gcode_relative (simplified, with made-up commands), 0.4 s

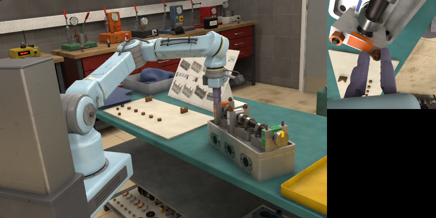R 439 -331 164, 0 0 -100, -100 7 0, 19. Base. Camera -688 -627 535, 87 39 -32, 38 -92 -9

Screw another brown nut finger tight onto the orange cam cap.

G91 G1 X-1.8 Y-0.3 Z1.0 A0.0 B0.0 C-0.2 S27.4
